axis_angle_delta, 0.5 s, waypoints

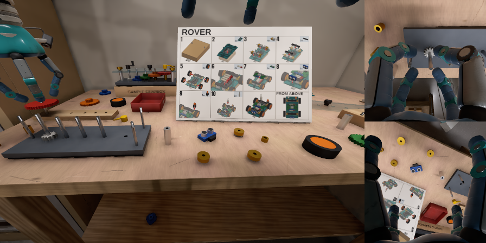R 354 18 247, 0 0 -100, 0 100 0, 126, tips 0 -73 123, 72 0 123, 0 72 123, -72 0 123. L 325 433 115, 0 -1 -100, 92 -39 0, 34, tips 0 24 123, 24 0 123, 0 -24 123, -24 0 123. Base. Head 19 29. Camera 163 30 202, 83 29 -48, 33 -94 0

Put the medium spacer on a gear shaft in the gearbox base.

right position: 0.0 0.0 0.0; rotation: -0.04 -1.00 0.04 0.1
left position: -1.5 8.8 -1.4; rotation: 0.82 0.53 0.21 0.1; gripper: 3.5; thumb: 0.0 0.0 0.0; index: 0.0 0.0 0.0; middle: 0.0 -0.1 0.0; ring: 0.0 0.0 0.0
base: 0.0 0.0 0.0
